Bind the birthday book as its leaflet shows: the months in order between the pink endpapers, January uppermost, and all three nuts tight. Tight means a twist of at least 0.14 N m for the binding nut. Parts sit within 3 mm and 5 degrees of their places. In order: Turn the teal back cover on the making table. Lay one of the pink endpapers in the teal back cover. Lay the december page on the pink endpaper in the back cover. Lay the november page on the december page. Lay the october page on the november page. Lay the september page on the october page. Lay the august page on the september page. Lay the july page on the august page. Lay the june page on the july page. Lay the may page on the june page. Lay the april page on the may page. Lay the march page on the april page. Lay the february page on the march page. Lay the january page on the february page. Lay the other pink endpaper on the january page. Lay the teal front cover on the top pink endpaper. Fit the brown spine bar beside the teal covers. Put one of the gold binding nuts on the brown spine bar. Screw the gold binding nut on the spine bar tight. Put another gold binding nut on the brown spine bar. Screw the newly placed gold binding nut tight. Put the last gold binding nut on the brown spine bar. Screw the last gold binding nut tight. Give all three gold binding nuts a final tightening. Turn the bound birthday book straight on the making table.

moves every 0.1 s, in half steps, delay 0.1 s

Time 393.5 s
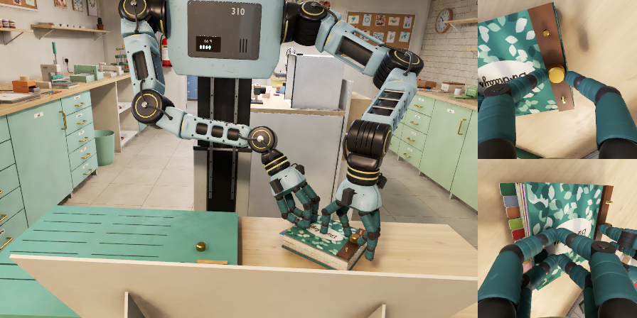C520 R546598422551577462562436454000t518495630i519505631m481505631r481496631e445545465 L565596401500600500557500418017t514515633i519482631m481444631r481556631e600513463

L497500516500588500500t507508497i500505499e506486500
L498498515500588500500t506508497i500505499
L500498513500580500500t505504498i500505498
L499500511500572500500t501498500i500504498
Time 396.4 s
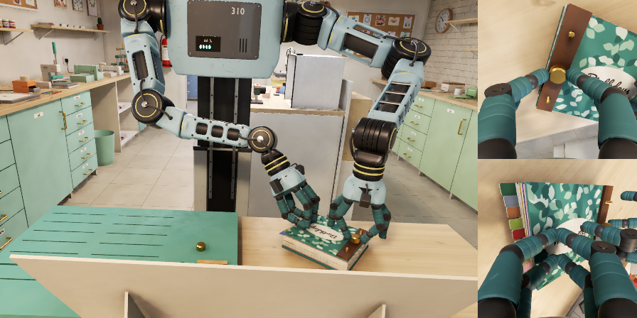C520 R546598422551577462562436454000t518495630i519505631m481505631r481496631e445544465 L570596408500600501409499541017t519516631i519483631m481444631r481556631e605506467

L512498490499596498500t500498500
L509498489500594500500t500498498
L507498487500594500500t499499498
L506500486500594500500t499499497
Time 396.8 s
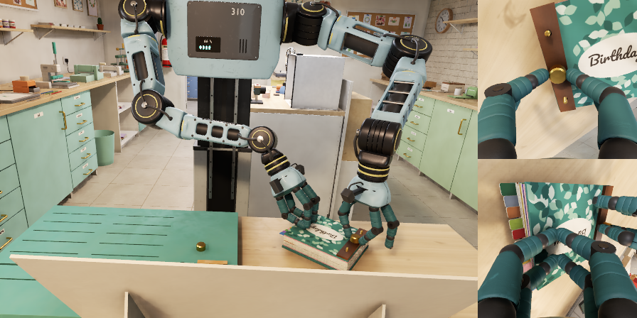C520 R546598422551577462562436454000t518495630i519505631m481505631r481496631e445545465 L572596407500600501443499582018t519517631i519483631m481444631r481556631e605505466

L504500486500596500500t499499497
L502500487500590500500
L500498487500582500500t501498500
L496498489500568500500t501498502
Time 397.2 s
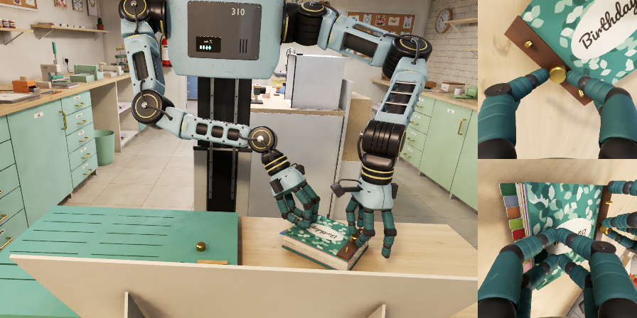C520 R546598422551577462562436454000t518495630i519505631m481505631r481496631e445545465 L573596405501600501487499599018t518517629i519483631m481444631r481556631e604505464

L497496490500556500500t502497504
L498498494500538500500t502496503
L497498497498522501500t501497503
Lt500497500
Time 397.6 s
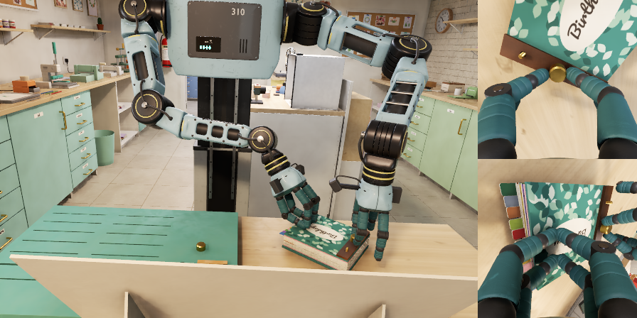C520 R546598422551577462562436454000t518495630i519505631m481505631r481496631e445545465 L573596403501600501524499597018t520517633i519483631m481444631r481556631e603505463

Lt498498497
L498500501t497503497
Lt497507497
Lt499510498i500496500
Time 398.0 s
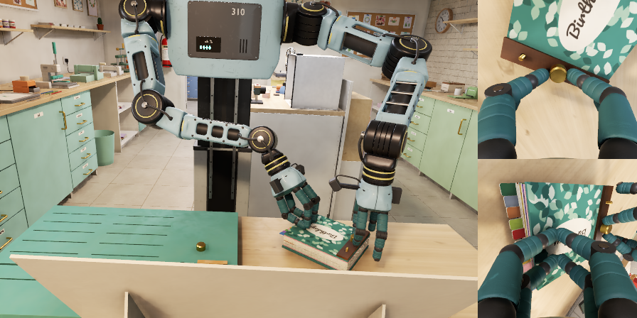C520 R546598422551577462562436454000t518495630i519505631m481505631r481496631e445545465 L573596403500600500526500596019t518518632i519483631m481444631r481556631e603505463

Lt501507499
Lt501500500
Lt501496501
hold
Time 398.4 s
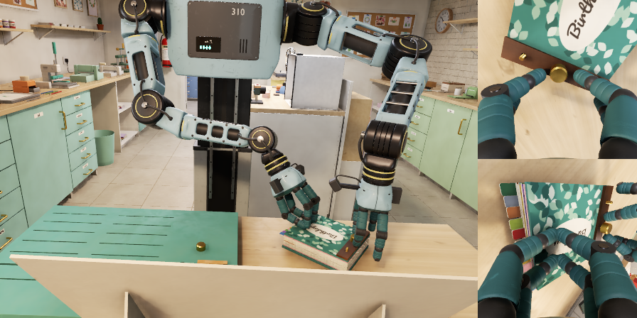C520 R546598422551577462562436454000t518495630i519505631m481505631r481496631e445545465 L573596403500600500526500597029t518525631i519479631m481444631r481556631e603505463

hold
Lt500499500
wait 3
L499498504500484500500
L500498508500464500500
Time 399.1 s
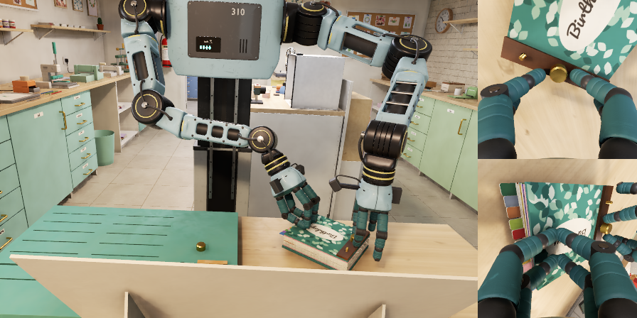C520 R546598422551577462562436454000t518495630i519505631m481505631r481496631e445545465 L573596403500600500526500597027t518522631i519479631m481444631r481556631e603505463

L500498513500440500500
L498498515500422500500
L497498518500402500500
L494498521502386499500
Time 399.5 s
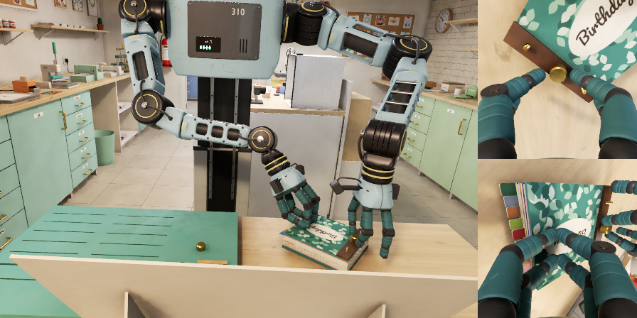C520 R546598422551577462562436454000t518495630i519505631m481505631r481496631e445545465 L573596404500600500498500600027t518522631i519479631m481444631r481556631e604505464

L491498519502376499500
L487498519500372500500e504498505
L484498517500370500500
L481498514500370500500
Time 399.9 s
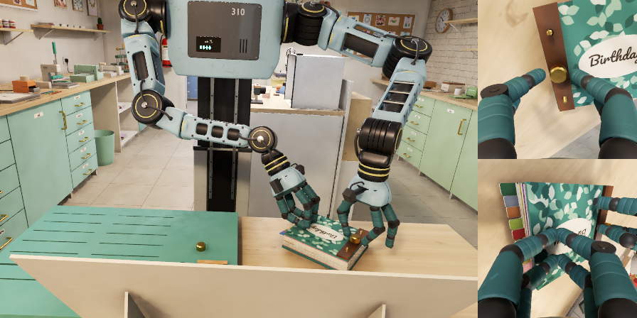C520 R546598422551577462562436454000t518495630i519505631m481505631r481496631e445545465 L572596407500600501429499571027t518522631i519479631m481444631r481556631e605505466

L478498511500368500500
L477500507500368500500
L476500503500368500500
L475498500500370500500
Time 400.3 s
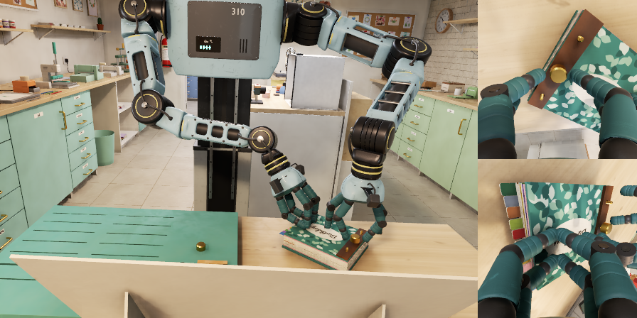C520 R546598422551577462562436454000t518495630i519505631m481505631r481496631e445545465 L569596409499600501401499512027t518522631i519479631m481444631r481556631e605506467

L475498495500370500500
L479498492500370500500
L482500489500370500500
L483498484500370500500
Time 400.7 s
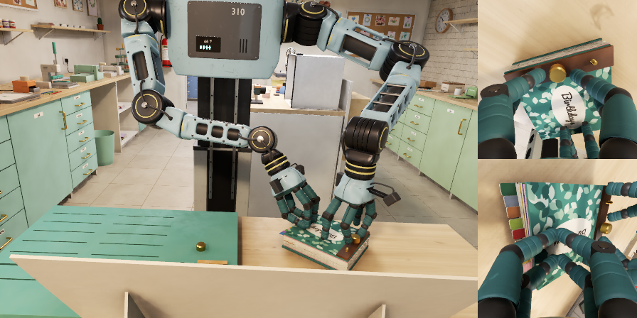C520 R546598422551577462562436454000t518495630i519505631m481505631r481496631e445545465 L565596407499600500425499434027t518522631i519479631m481444631r481556631e604508466

L486500481500370500500
L492500480500368500500e485510486
L495500478500368500500
L500498481500368500500
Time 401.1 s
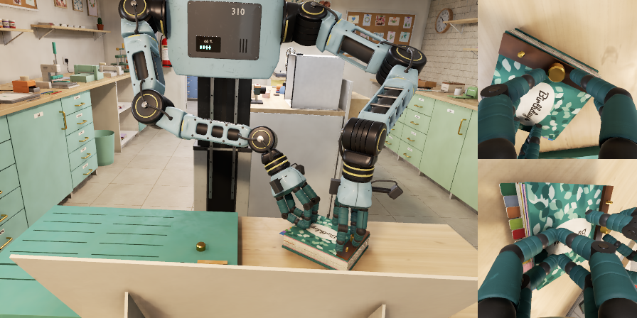C520 R546598422551577462562436454000t518495630i519505631m481505631r481496631e445545465 L563596404499600500490500401027t518522631i519479631m481444631r481556631e602511464

L503498482500370500500
L507498481500370500500
L512500484500370500500
L514500485500370500500
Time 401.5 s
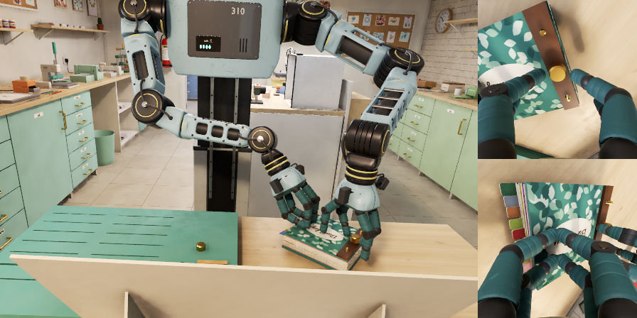C520 R546598422551577462562436454000t518495630i519505631m481505631r481496631e445544465 L564596401499600499561500420027t518522631i519479631m481444631r481556631e600512463

L516500491500370500500
L519500494500370500500
L520500498500370500500
L520500502500372500500e504502505
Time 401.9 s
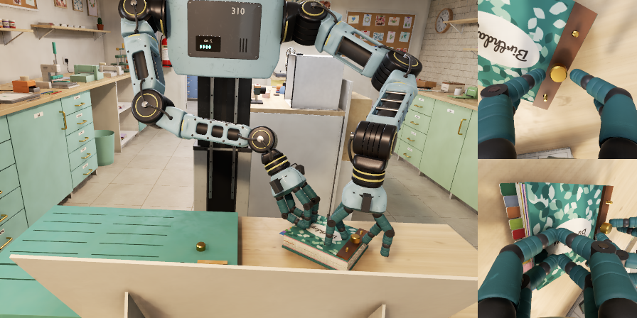C520 R546598422551577462562436454000t518495630i519505631m481505631r481496631e445544465 L568596399500600499599500483027t518522631i519479631m481444631r481556631e599514464

L518500505502382499500
L514500506500396500500
L513500507500414500500
L508500506499434498500
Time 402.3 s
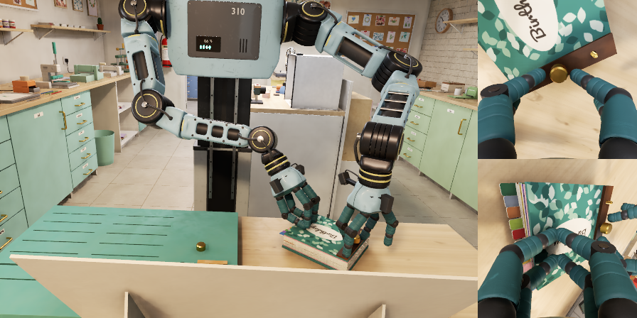C520 R546598422551577462562436454000t518495630i519505631m481505631r481496631e445544465 L570596399500600500591500541027t518522631i519479631m481444631r481556631e600515465

L506498505500458500500
hold
hold
hold
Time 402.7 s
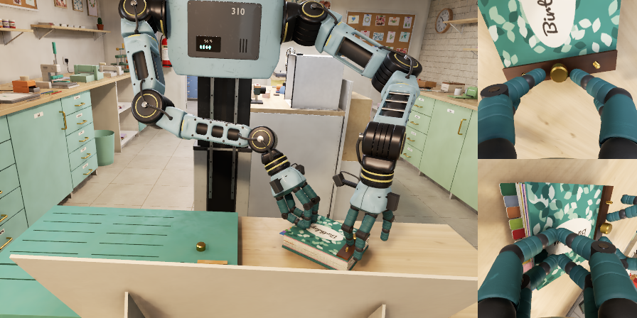C520 R546598422551577462562436454000t518495630i519505631m481505631r481496631e445544465 L572596400500600500574500567027t518522631i519479631m481444631r481556631e600515466

hold
Lt500493500i500503501
hold
Lt500493500i500503501
Lt501493500i500504500
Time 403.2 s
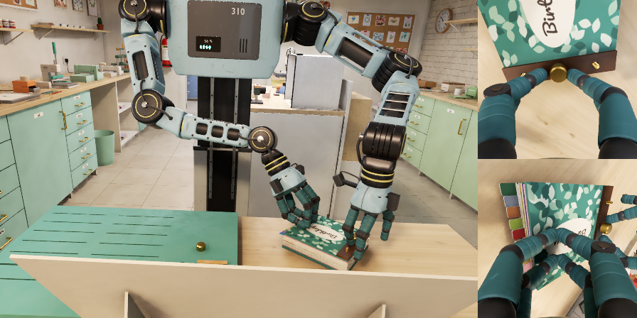C520 R546598422551577462562436454000t518495630i519505631m481505631r481496631e445544465 L572596400500600500574500567020t518517632i519481632m481444631r481556631e601515466

Lt501493499i500505499
Lt501491498i500505499
Lt500490497i500505499
Lt500488496
Lt499487495
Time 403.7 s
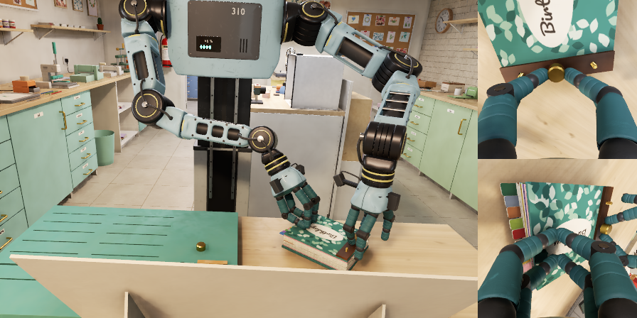C520 R546598422551577462562436454000t518495630i519505631m481505631r481496631e445544465 L572596400500600500574500567015t519514632i519483632m481444631r481556631e601515466

Li500506499
Lt499488495
hold
hold
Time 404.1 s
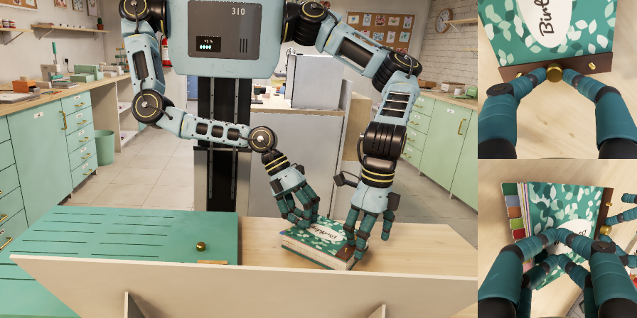C520 R546598422551577462562436454000t518495630i519505631m481505631r481496631e445544465 L572596400500600500574500567014t518512632i519481633m481444631r481556631e601515466

L494500500499512498500
L493500498499526498500
L491500497500544500500
L486500496500556500500
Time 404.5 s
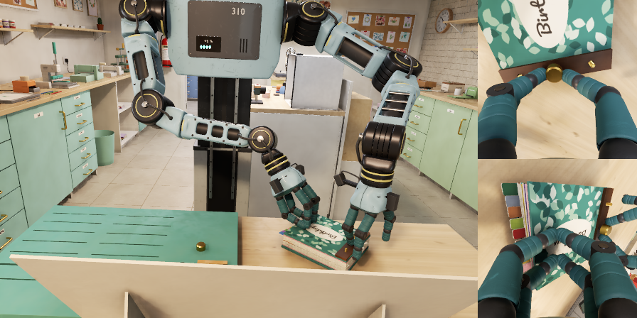C520 R546598422551577462562436454000t518495630i519505631m481505631r481496631e445544465 L572596400501600499580500560014t518512632i519481633m481444631r481556631e600515466

L484500495500572500500
L480500496500584500500
L479500498500592500500
L478500503500596500500
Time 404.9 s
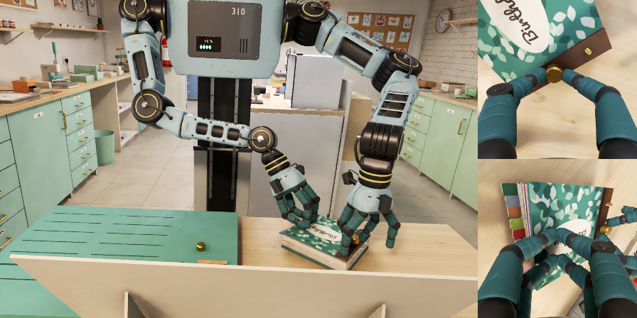C520 R546598422551577462562436454000t518495630i519505631m481505631r481496631e445545465 L570596399500600499597500524014t518512632i519481633m481444631r481556631e600515464

L476500505500596500500
L477500507500596500500
L478500511500596500500
L481500512500596500500
